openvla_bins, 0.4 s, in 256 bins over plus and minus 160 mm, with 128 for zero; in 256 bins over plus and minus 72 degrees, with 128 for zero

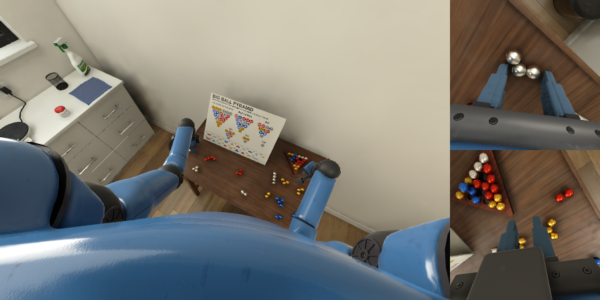R 420 126 830, 15 23 96, 58 77 -28, 24. L -188 -17 1013, 1 47 88, 1 -88 47, 49. Base. Head 9 62. Camera 903, 0 -47 -88

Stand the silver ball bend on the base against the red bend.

128 128 128 128 128 128 64 127 128 127 128 128 128 72 128 128 128 128 128
